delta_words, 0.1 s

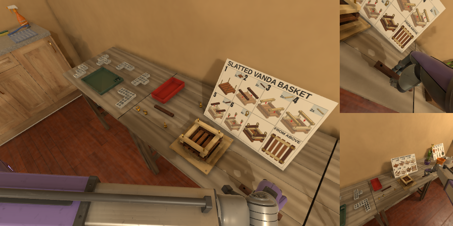R 203 647 178, 0 100 0, 73 0 68, 15, tips 15 32 122, 24 62 123, 6 62 123, -9 30 73, -18 31 65. Base. Camera 1485, -10 73 68, 99 14 0

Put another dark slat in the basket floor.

R up 3 tipaway 0 close 15t500503499i500499500m500498499r500500499l501500501
